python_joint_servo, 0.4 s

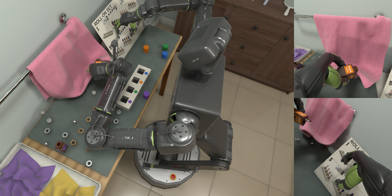R joints 88 92 -80 126 -107 54 -150, 433 -352 998, 17 3 -99, 97 17 17, 60, tips 15 9 124, 24 84 125, 7 85 125, -10 40 66, -21 39 60. L joints 73 13 -69 115 30 -100 121, 479 -72 1008, 26 -54 -80, -90 -44 0, 32, tips 15 -23 124, 23 -69 125, 7 -70 125, -10 -43 56, -22 -42 51. Torso joints 381. Base. Camera 141 491 1836, 7 -49 -87, -97 -25 6
right.servo_j([1.535, 1.605, -1.403, 2.200, -1.870, 0.941, -2.610])
right.gripper.move(0.060)
right.move_thumb(0.015, 0.009, 0.124)
right.move_index(0.024, 0.084, 0.125)
right.move_middle(0.007, 0.085, 0.125)
right.move_ring(-0.010, 0.040, 0.066)
right.move_little(-0.021, 0.039, 0.060)
left.servo_j([1.268, 0.232, -1.212, 2.010, 0.522, -1.740, 2.112])
left.gripper.move(0.032)
left.move_thumb(0.015, -0.023, 0.124)
left.move_index(0.023, -0.069, 0.125)
left.move_middle(0.007, -0.070, 0.125)
left.move_ring(-0.010, -0.043, 0.056)
left.move_little(-0.022, -0.042, 0.051)
torso.move(0.381)
base.move(0.000, 0.000, 0.000)

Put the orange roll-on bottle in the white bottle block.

right.servo_j([1.536, 1.606, -1.402, 2.199, -1.868, 0.942, -2.612])
right.move_index(0.024, 0.085, 0.125)
left.servo_j([1.299, 0.384, -1.142, 2.117, 0.631, -1.738, 2.074])
left.gripper.move(0.017)
left.move_thumb(0.018, -0.056, 0.112)
left.move_index(0.021, -0.049, 0.119)
left.move_middle(0.006, -0.053, 0.119)
